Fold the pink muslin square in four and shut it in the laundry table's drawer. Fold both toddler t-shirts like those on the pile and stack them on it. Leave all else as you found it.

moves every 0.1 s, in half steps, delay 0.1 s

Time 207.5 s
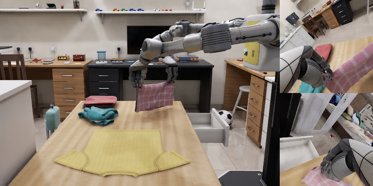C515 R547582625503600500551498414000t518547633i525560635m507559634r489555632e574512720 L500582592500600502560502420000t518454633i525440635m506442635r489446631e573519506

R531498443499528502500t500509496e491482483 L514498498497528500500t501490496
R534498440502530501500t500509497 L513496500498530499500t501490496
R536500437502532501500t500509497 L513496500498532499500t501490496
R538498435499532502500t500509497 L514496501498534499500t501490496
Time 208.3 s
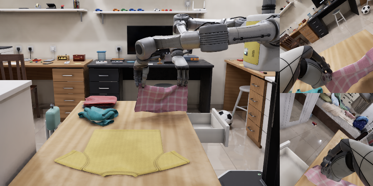C515 R559583600502600501511501401000t518546633i525560635m507559634r489555632e569503709 L504582592501600500520500402000t518454633i525441635m506442635r489446631e571519509

R526498460499520502500t500509497 L512498501498520499500t501490496
R519498469499516502500t500509497 L507498501498516499500t501490496
R514500478499512502500t500509497 L506498502498510499500t501490496
R511506493t500509496 L504504505t501490496
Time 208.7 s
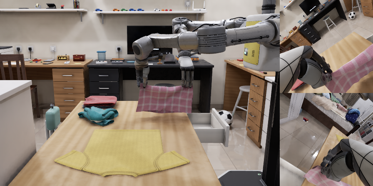C515 R563582592502600501495501400000t518546633i525560635m507559634r489555632e567509704 L506582592501600499505499400000t518454633i525441635m506442635r489446631e570521511

R508516506t500509496 L504514511500502500500t501490496e493508515
R504528518t500509496 L502528517t501490496e491512521
R503538525t500509497 L502536524t501490496
R502542530t500509497 L501540528499500502500t501490496
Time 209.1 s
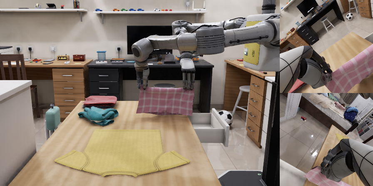C515 R564586592502600501493501400000t518546633i525560635m507558634r489555632e567514705 L506585594502600499502499400000t518454633i525441635m506442635r489446631e569522513

R503538532498500499500t500510497 L504538531t501490496
R503536535497500500500t500509497 L504534534497500500500t501490496
R503536538494500501500t500509496 L506534538494500501500t501490496
R501536544494500501500t500509496e522522540 L505534542494500501500t501490496
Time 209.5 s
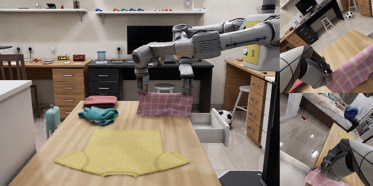C515 R564594598502600499493500400000t518547633i525560635m507559634r489555632e570520712 L506594600502600498502498400000t518454633i525441635m506442635r489446631e567526519

R502534547493500499500t500509496e525518542 L503534545494500501500t501490496
R502534547492500501500t500509497e528522542 L502534542494500501500t501489496
R501536544492500501500t500509497 L504532544494500501500t501489496
R502536542493500502500t500510497 L502532542493500502500t501490496
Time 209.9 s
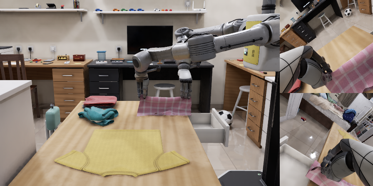C515 R564602608502600494493494400000t518546633i525560635m507559634r489555632e576526721 L506602609502600494502494400000t518454633i525441635m506442635r489446631e565530528

R502534542493500499500t500509496 L502532542493500502500t501490496
R502534542493500499500t500509496 L502534542493500502500t501490496
R504534541492500501500t500509496 L504534544493500502500t501490496e492514562
R505530539490500503500t500509497 L504530541492500501500t501490496
